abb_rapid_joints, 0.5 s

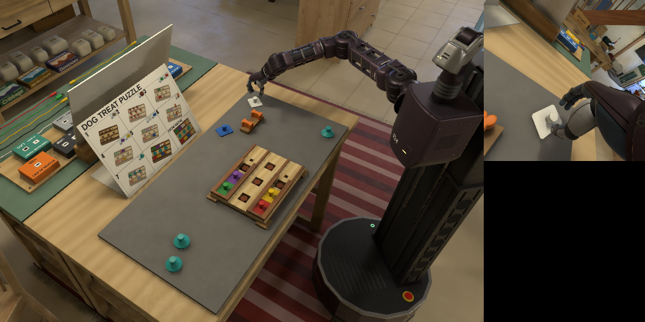R joints 69 82 -83 86 53 -61 71, 448 -536 69, -1 1 -100, 59 -81 -1, 34, tips 13 16 104, 20 63 106, 5 63 105, -8 34 55, -18 33 50. Torso joints 630. Base. Camera 783 797 1120, -14 -67 -73, -98 20 0
MoveAbsJ [69.4,82.0,-82.7,85.8,53.5,-60.8,70.6], vmax, fine, tool0;
g_MoveTo 34.1;
Set_thumb [12.7,16.0,104.4];
Set_index [19.7,63.1,105.5];
Set_middle [5.5,62.5,104.8];
Set_ring [-8.4,34.0,55.2];
Set_little [-18.2,32.9,49.7];
Set_torso [629.7];
Set_base [0.0,0.0,0.0];

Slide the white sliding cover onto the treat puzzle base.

MoveAbsJ [68.5,81.3,-83.2,85.2,52.0,-60.4,72.9], vmax, fine, tool0;
g_MoveTo 34.6;
Set_thumb [12.8,16.1,104.4];
Set_middle [5.5,62.7,104.8];
Set_ring [-8.5,34.2,54.3];
Set_little [-18.3,32.9,49.3];
